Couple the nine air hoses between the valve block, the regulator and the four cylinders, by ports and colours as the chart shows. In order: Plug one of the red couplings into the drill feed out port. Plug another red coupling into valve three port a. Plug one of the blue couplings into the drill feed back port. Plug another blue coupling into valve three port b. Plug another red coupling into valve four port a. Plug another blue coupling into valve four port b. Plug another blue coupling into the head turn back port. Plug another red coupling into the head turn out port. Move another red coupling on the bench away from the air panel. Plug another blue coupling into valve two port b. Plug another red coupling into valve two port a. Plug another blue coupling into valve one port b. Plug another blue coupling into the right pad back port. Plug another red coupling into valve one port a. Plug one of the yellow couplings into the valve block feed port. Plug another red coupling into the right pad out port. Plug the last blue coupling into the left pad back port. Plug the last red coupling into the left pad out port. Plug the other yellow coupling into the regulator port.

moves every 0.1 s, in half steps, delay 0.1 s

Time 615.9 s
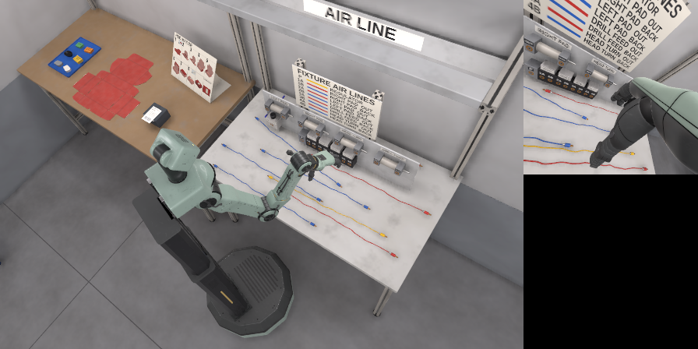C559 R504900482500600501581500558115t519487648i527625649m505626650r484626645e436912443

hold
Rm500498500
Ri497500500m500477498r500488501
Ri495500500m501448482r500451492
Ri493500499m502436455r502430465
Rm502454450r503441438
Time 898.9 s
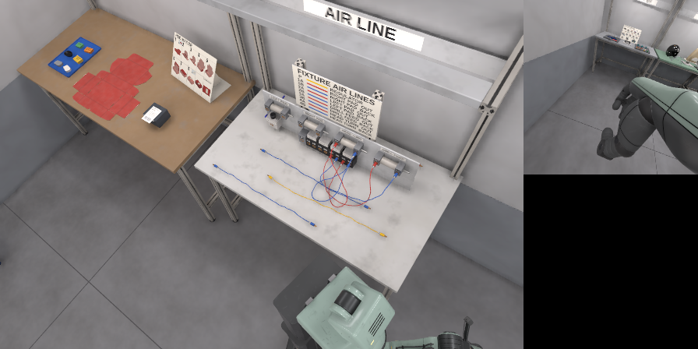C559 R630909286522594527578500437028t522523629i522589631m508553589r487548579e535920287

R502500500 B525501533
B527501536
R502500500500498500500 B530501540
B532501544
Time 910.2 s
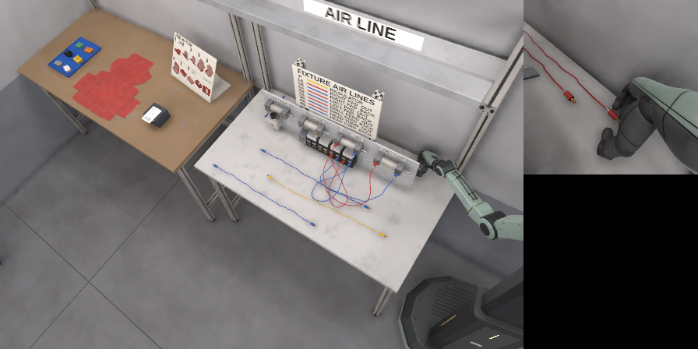C559 R633980520466594508524500597028t522523629i522589631m508553589r487548579e676911406

hold
R500504498
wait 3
Ri499500500
hold
hold
Rt500503500i500497500
Rt500505500i500495500
hold
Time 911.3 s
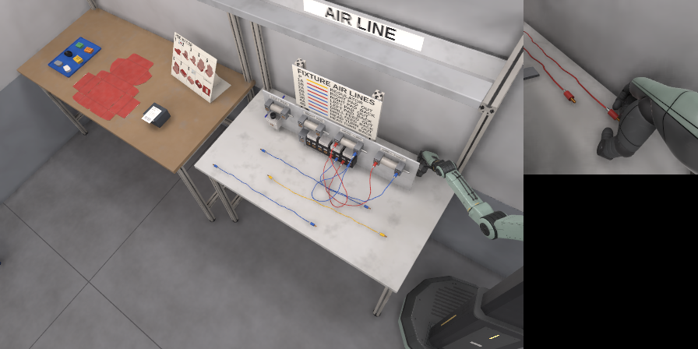C559 R633980520466594508524500597026t522525629i522588630m508553589r487548579e676911406

Rt500504500i501495500
Ri501495500
Ri501495500
Rt500503500i500495500
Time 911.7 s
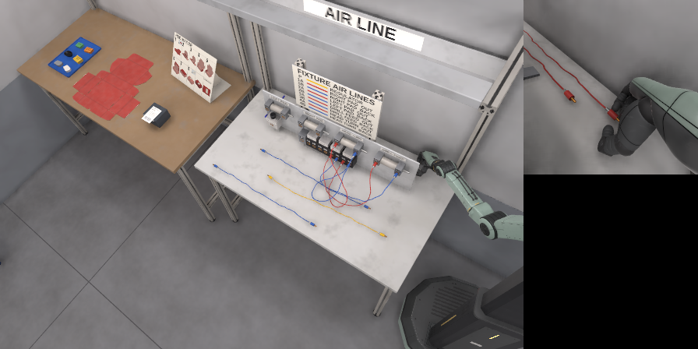C559 R633981520466594508524500597019t523529628i523581630m508553589r487548579e676911406

Rt500503500i500495500
Rt499504500i500495500
Rt500504500i501495500
Ri501495500
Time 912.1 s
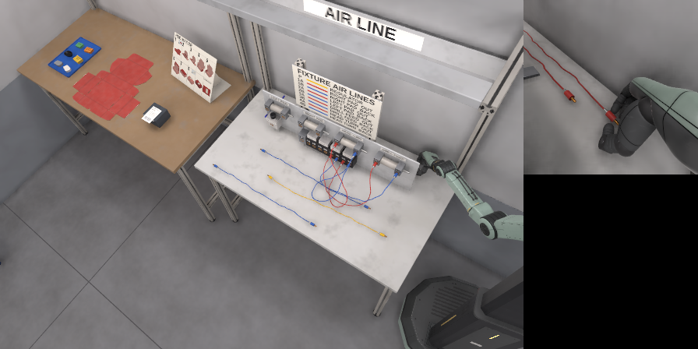C559 R633981520466594508524500597012t523533628i524575630m508553589r487548579e676911406

Rt500504500i501495500
Rt499504500i500495500
Ri500495500
Rt500499500i500499500
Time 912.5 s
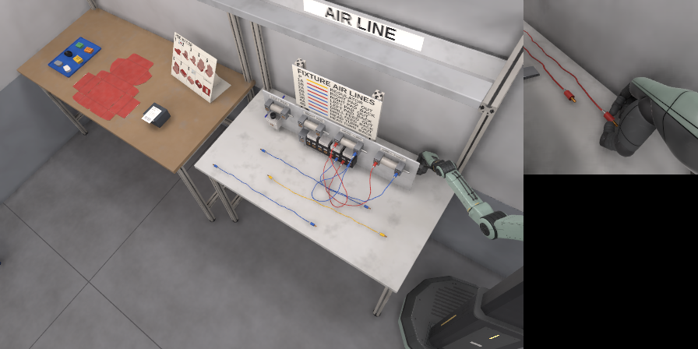C559 R633981520466594508524500597005t523537628i524570631m508553589r487548579e676911406

R500504500t500501499i500498498m500500498r500500499
Rt500502499m500500496r500500496
Rt500504500i500497499
Rm500500496r500500496
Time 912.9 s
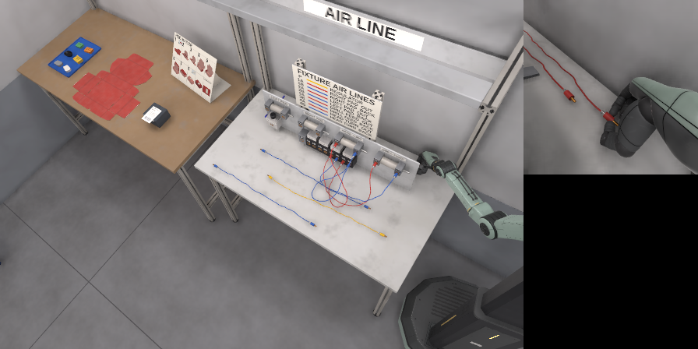C559 R633981520466594508524500597004t523538627i524569630m508553587r487548577e676911406

Rm500500496r500500497
Rt500503500i501496499m500500496r500500497
Rm500500496r500501497
Rt500504499m500500496r500501497
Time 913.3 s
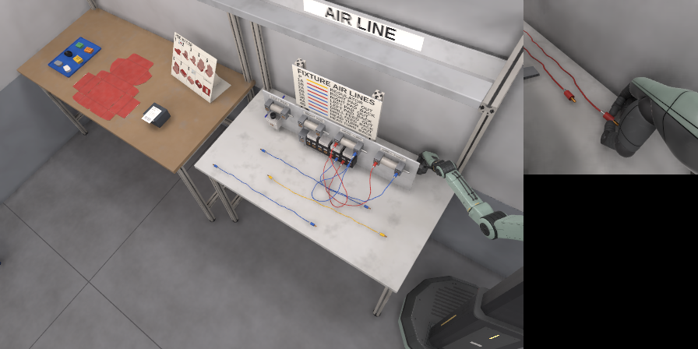C559 R633981520466594508524500597003t522538628i525568631m508553582r487548573e676911406

hold
R500502500t500505499i500495498m500501499r500502498
R502498500t501508497i501492496
R502494498t502511496i502489494m500501499
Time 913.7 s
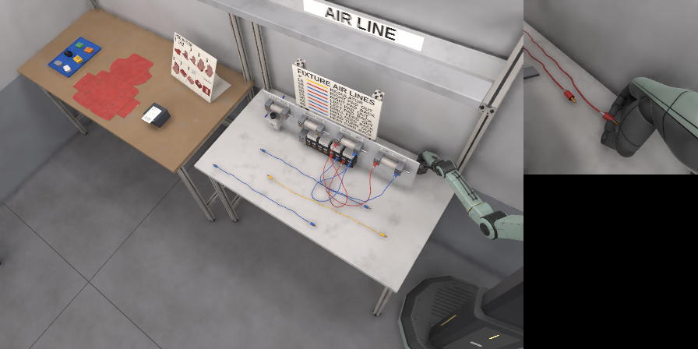C559 R633981520466594508524500597003t522539628i524568631m508553579r487550570e676911405

R502488498t502509496i502491495m500500498r500501499
R500486498t501507498i501494497m500500498r500501498
R502484498t502505499i501495498m500500498
R501484496
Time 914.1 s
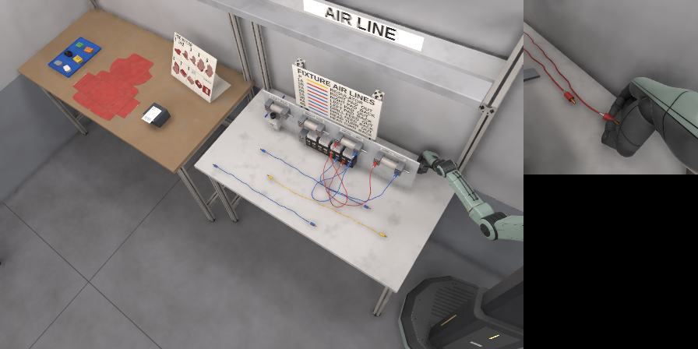C559 R633978520466594508524500597002t522539628i525567631m508554577r487552568e676912404

R502484498
R502484498i501494497
hold
hold
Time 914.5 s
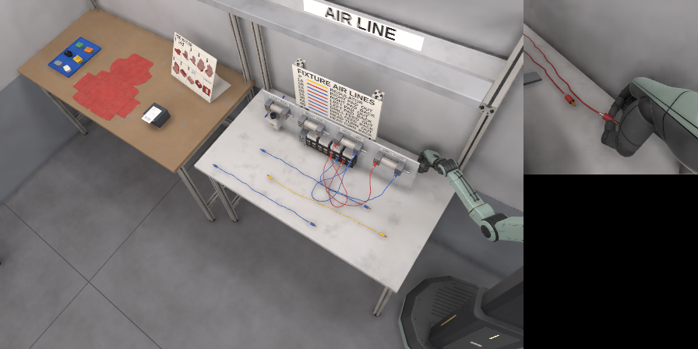C559 R633975519466594508524500597002t522539628i525567631m508554576r487552567e676913403

R500500500
hold
hold
R502488498
